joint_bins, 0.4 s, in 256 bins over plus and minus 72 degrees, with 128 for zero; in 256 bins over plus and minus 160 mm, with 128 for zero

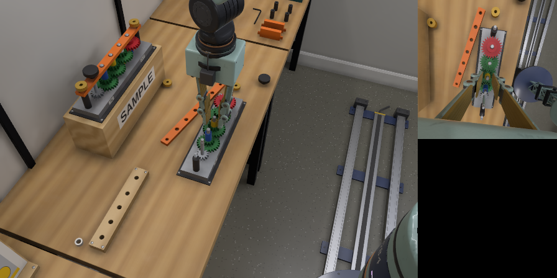R joints 21 38 124 0 18 69, 616 -223 86, 0 0 -100, -100 0 0, 30. Torso joints 155. Camera 379 448 878, 22 -58 -78, -94 -35 0

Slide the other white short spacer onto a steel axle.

124 120 126 126 138 127 52 128
